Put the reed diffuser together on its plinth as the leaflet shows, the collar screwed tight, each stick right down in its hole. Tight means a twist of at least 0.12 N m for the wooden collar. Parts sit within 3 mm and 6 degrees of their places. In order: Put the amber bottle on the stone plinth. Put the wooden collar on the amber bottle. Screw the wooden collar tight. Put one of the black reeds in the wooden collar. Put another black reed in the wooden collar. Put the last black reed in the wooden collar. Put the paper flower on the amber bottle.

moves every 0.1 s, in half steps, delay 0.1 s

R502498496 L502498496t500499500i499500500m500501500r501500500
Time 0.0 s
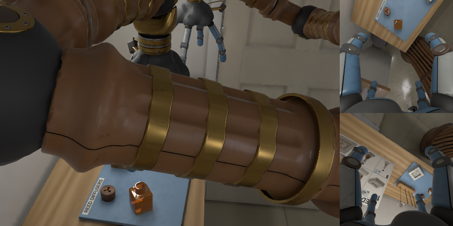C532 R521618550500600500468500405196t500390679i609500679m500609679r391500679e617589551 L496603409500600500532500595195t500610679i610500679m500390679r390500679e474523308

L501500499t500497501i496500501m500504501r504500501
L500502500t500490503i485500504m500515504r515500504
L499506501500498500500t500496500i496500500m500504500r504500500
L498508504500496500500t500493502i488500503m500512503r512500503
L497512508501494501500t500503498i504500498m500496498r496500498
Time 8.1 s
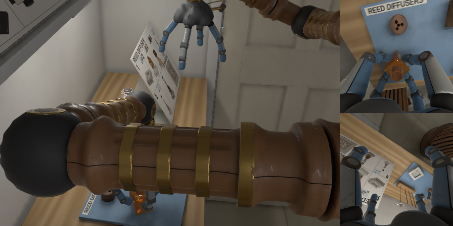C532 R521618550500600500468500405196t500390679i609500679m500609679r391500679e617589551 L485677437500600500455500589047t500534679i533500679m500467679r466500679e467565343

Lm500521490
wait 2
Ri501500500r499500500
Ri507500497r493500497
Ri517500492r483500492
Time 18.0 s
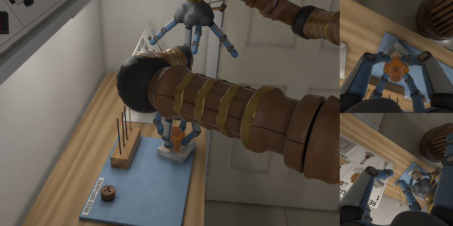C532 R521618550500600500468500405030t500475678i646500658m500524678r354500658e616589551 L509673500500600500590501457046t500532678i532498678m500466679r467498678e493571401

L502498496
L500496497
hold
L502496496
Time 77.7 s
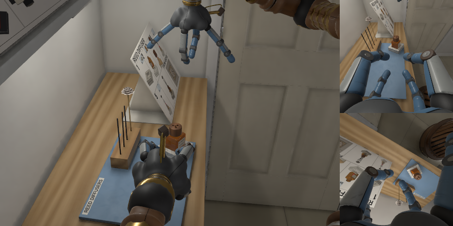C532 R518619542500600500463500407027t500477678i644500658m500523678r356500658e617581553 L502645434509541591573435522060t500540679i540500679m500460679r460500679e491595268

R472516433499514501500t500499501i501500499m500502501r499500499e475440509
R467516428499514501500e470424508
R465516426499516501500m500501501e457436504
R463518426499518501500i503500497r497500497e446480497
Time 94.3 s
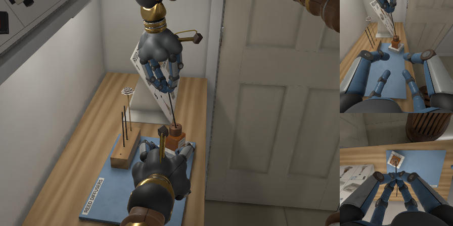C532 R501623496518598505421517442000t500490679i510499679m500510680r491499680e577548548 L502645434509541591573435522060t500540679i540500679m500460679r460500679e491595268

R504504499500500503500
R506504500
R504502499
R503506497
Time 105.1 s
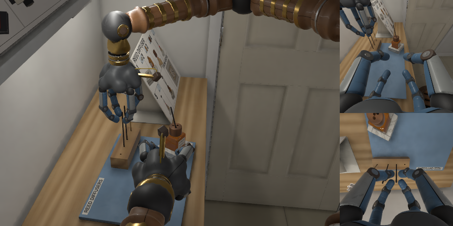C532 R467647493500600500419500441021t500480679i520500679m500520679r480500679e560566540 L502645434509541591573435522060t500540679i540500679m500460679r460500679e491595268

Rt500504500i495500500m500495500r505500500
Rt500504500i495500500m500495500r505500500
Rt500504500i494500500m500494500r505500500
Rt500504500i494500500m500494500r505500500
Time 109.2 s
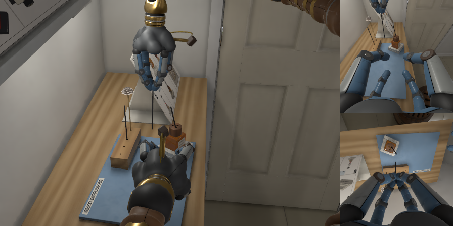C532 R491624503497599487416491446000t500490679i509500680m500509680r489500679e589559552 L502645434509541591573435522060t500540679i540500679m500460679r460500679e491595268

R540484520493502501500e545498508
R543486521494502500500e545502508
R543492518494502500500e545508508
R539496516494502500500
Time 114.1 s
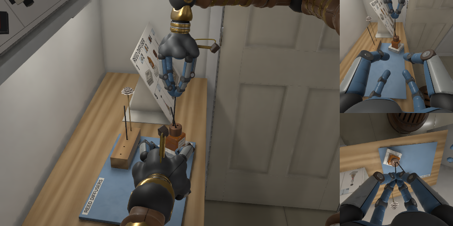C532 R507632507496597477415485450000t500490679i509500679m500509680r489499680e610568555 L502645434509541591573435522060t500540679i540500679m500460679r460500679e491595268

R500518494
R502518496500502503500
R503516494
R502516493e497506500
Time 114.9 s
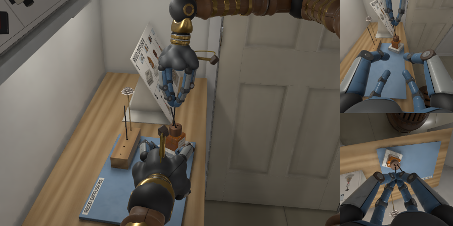C532 R507640505495597477415484450000t500490679i509500679m500509680r489499680e610573554 L502645434509541591573435522060t500540679i540500679m500460679r460500679e491596268

R502514493t499505498i495501498m500494497r506500497
R502510496
R503506497
R501506499
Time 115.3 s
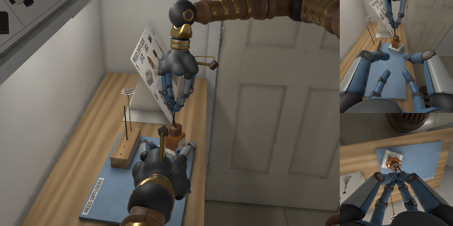C532 R507644505495597477415484450000t500490679i509500680m500509680r490500679e610575554 L502645434509541591573435522060t500540679i540500679m500460679r460500679e491596268

R500506497
hold
hold
hold
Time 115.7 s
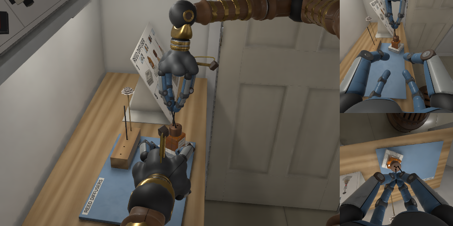C532 R507645505495597477415484450000t500490679i509500680m500509680r490500679e610576554 L502645434509541591573435522060t500540679i540500679m500460679r460500679e491595268

R503502497
R503500497
R503496497
R501494499
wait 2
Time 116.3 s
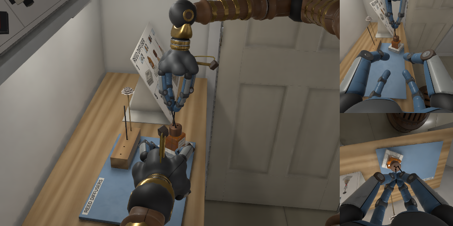C532 R507644505495597477415484450000t500490679i509500680m500509680r490500680e610576554 L502645434509541591573435522060t500540679i540500679m500460679r460500679e491596268

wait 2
Rt500504498i496499498m499495497r504500498
R501500499t500501499i499500499m500498499r501500499
Rt500499500i501500500m500501500r499500500
Rt500499500i501500500m500501500r499500500
Rt500498500i502500500m500502500r498500500
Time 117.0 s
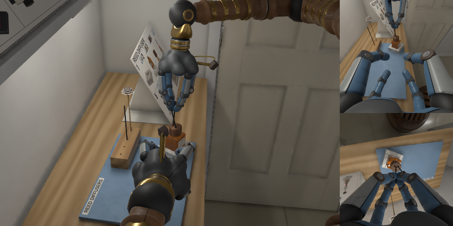C532 R507644505495597477415484450003t500488680i511500680m500510680r488500680e610576554 L502645434509541591573435522060t500540679i540500679m500460679r460500679e491596268

Rt500497500i503500500m500503500r498500500
Rt500495500i507500500m500507500r495500500
Rt500491499i510500499m500511499r490500499
Ri509500499m500509499r492500499
hold
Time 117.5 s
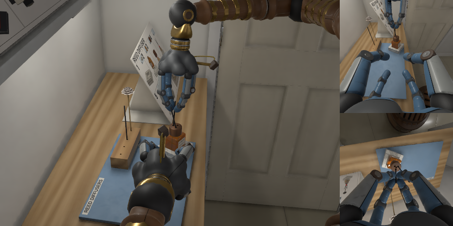C532 R507644505495597477415484450015t500483679i516500679m500516679r483500679e610576554 L502645434509541591573435522060t500540679i540500679m500460679r460500679e491596268

Rm500502500
Ri501500500
hold
hold
R501484499
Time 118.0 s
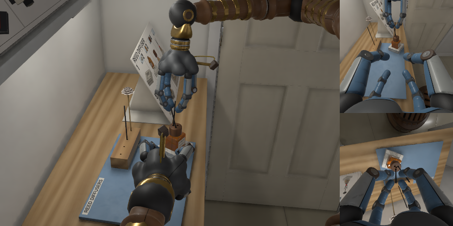C532 R507644505495597477415484450024t500478679i522500679m500522679r478500679e610576554 L502645434509541591573435522060t500540679i540500679m500460679r460500679e491596268

R501472501
R503468503e497480503
R503468503e497478503
R501468504
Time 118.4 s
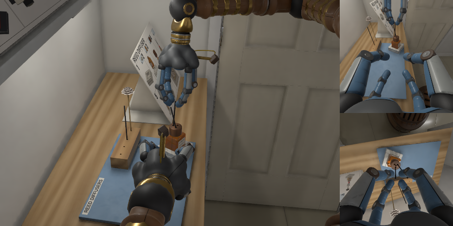C532 R507639506495597477415484450024t500478679i522500679m500522679r478500679e610573554 L502645434509541591573435522060t500540679i540500679m500460679r460500679e491596268

R501472504
R499484501
R494494500500498500500
R489498497503498500500
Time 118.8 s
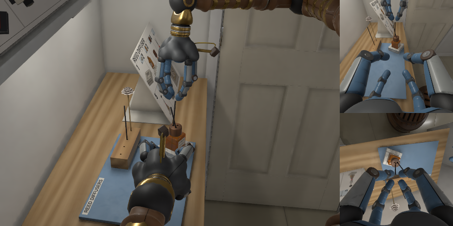C532 R507634507495597477415484450024t500478679i522500679m500522679r478500679e610570555 L502645434509541591573435522060t500540679i540500679m500460679r460500679e491596268

R483496496506498500500
R472496493507498499500
R465496488507496499500
R461496487507496499500e442482493
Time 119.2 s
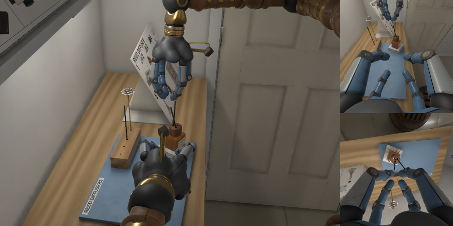C532 R502634506496598481416486448024t500478679i522500679m500522679r478500679e605568554 L502645434509541591573435522060t500540679i540500679m500460679r460500679e491596268

R460498485510496499500
R458498484510496499500
R458500484510496499500
R457500485508496500500
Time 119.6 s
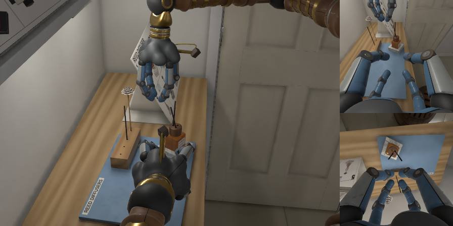C532 R492634504498599487417491444024t500478679i522500679m500522679r478500679e592565553 L502645434509541591573435522060t500540679i540500679m500460679r460500679e491596268

R454502485508496500500
R455502486510496499500
R457502485510496499500e442484480
R460504488508496500500
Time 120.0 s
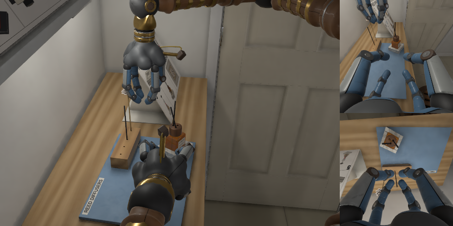C532 R483635501499600493419495442024t500478679i522500679m500522679r478500679e580563549 L502645434509541591573435522060t500540679i540500679m500460679r460500679e491596268

R462504491508498500500
R466506495508498500500
R469510498510496499500
R473514500510496499500
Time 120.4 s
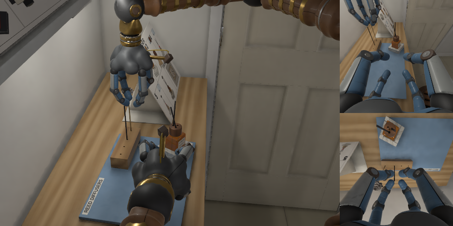C532 R474636500500600499420499440024t500478679i522500679m500522679r478500679e569561545 L502645434509541591573435522060t500540679i540500679m500460679r460500679e491596268

R479516500508496500500
R484520503508496500500
R488526505508496500500e474500486
R493526504507496499500e479504489 Le494496505
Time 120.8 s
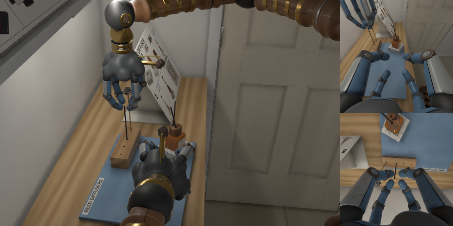C532 R468641501501600506423505437024t500478679i522500679m500522679r478500679e563562542 L502645434509541591573435522060t500540679i540500679m500460679r460500679e491596268

R496522501506498500500e482512489
R499516501504498502500e489506494
R501512501e492506494 Le494500505
hold
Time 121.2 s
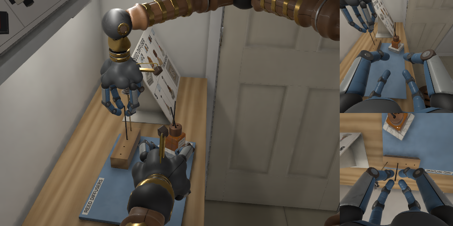C532 R467646502501599510424507436024t500478679i522500679m500522679r478500679e560562540 L502645434509541591573435522060t500540679i540500679m500460679r460500679e491596268

hold
hold
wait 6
R504498502
R504500504t500502500i497500500m500497500r502500500
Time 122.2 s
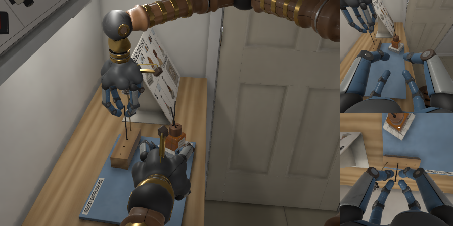C532 R467647502501599510424507436024t500478679i522500679m500522679r478500679e560562540 L502645434509541591573435522060t500540679i540500679m500460679r460500679e491596268

Rt500504500i495500500m500495500r505500500
R503498500501500499500t500504500m500495500
Rt500505500i495500500m500495500r505500500
Rt500504500i495500500m500494500r505500500
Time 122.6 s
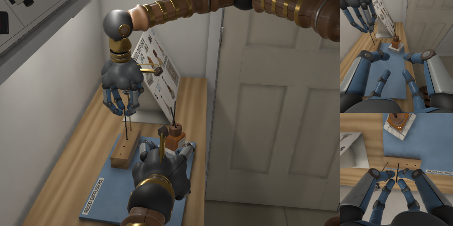C532 R468647503501599510424508436017t500482679i518500679m500518679r482500679e560563540 L502645434509541591573435522060t500540679i540500679m500460679r460500679e491596268

Rt500505500i495500500m500494500r505500500
Rt500505501i494500500m500494500r505500500
Rt500505500i494500499m500494499r506500499
Rt500506499i493500499m500494499r506500499
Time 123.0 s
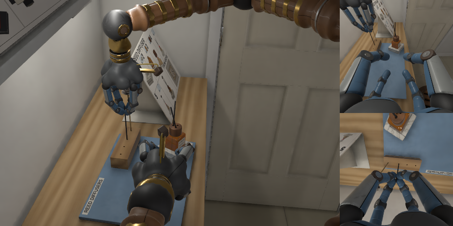C532 R468647503501599511424508436007t500487679i514500679m500513680r486500679e560562540 L502645434509541591573435522060t500540679i540500679m500460679r460500679e491596268

Rt500506499i493500499r507500499
Rt500505497i492500496m500492496r507500496
Rt500506497i491500495m500490495r508500496
Ri494500496r506500496
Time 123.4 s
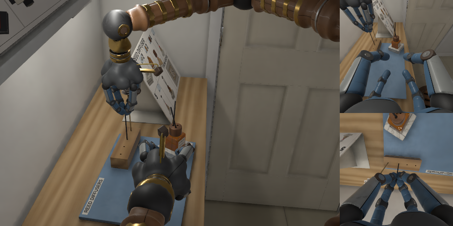C532 R468647503501599511424508436000t500491680i510500681m500510681r490500680e560562540 L502645434509541591573435522060t500540679i540500679m500460679r460500679e491596268

hold
hold
R501494499t500505497
R501490499
R501482499
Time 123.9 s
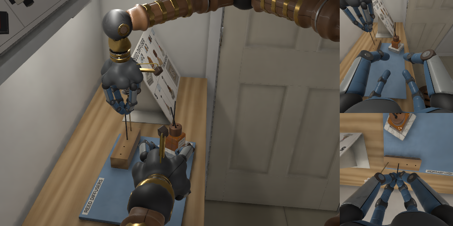C532 R467646503501599511424508436000t500490680i510500680m499510680r490500679e560562540 L502645434509541591573435522060t500540679i540500679m500460679r460500679e491596268

R501476499
R501472499
R503472500
R503472500
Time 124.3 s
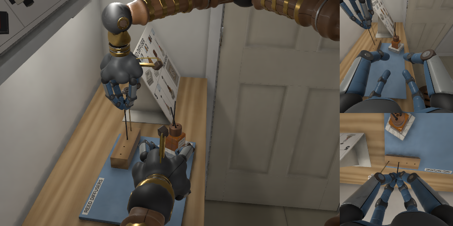C532 R467641503501599511424508436000t500491680i510500680m499510680r490500679e560560540 L502645434509541591573435522060t500540679i540500679m500460679r460500679e491596268

R503474497
R503480497
R501486499
R501492499
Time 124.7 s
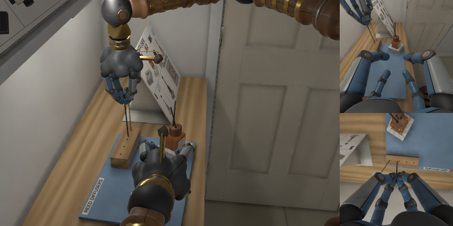C532 R468637503501599511424508436000t500491679i510500680m499510680r490500679e561558540 L502645434509541591573435522060t500540679i540500679m500460679r460500679e491596268

hold
hold
R509498498e500498500
R513496496e500494500
R520494493501496501500
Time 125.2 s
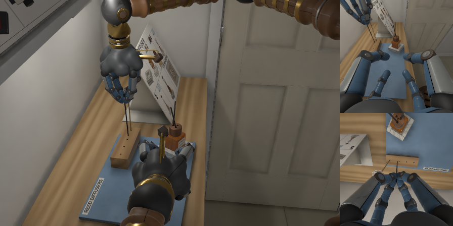C532 R468636502501599511424508436000t500491679i510500680m499510680r490500679e561557541 L502645434509541591573435522060t500540679i540500679m500460679r460500679e491596268

R527492489501494501500
R533486486501494501500
R539484486501492501500
R545480481501488501500e524486511
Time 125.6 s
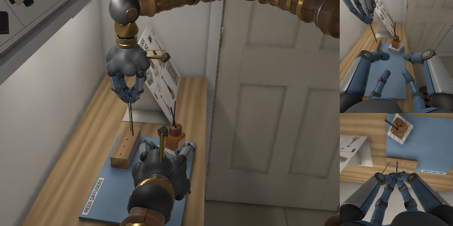C532 R473634500500599512426508433000t500491679i510500680m499510680r490500679e565556543 L502645434509541591573435522060t500540679i540500679m500460679r460500679e491596268

R549478477501488501500e528482513
R551476476501488501500
R549476477501486501500
R548476475501486501500
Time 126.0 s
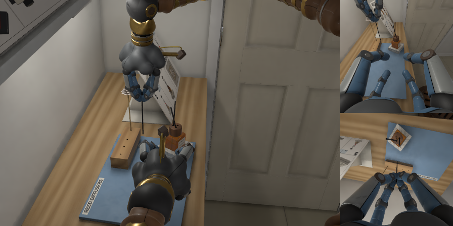C532 R483630496497599513432507427000t500491679i510500680m499510680r490500679e572552546 L502645434509541591573435522060t500540679i540500679m500460679r460500679e491596268

R549478477501486501500i495500497m500491495r505500497
R549480480503486500500e524484508
R549482480503486500500e522482507
R550482481501486501500e524488505
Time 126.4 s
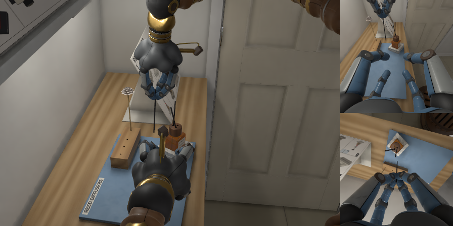C532 R494625492493599514441508420000t500491680i510500680m499510680r490500679e578549548 L502645434509541591573435522060t500540679i540500679m500460679r460500679e491596268

R552482486501488501500e529492509
R552484488501488501500e532490509
R550486490501486501500
R547488495501486501500
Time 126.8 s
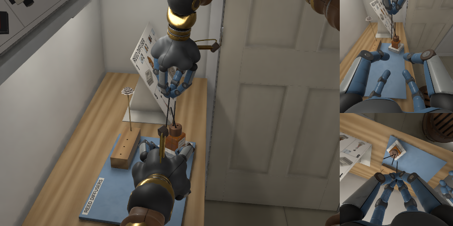C532 R503622488490598515448508415000t500490680i510500680m499509680r490500679e586546550 L502645434509541591573435522060t500540679i540500679m500460679r460500679e491596268

R541490501501486501500
R538490506503486500500
R533490510503486500500
R525494513501488501500
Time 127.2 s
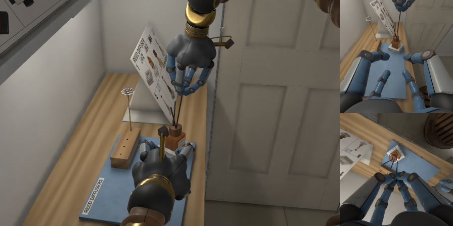C532 R514620489487598516459509409000t500490680i510500680m499509680r490500679e595545552 L502645434509541591573435522060t500540679i540500679m500460679r460500679e491596268

R519496515501488501500
R510498518501488501500
R505500517501490501500e520498501
R499502514501494501500
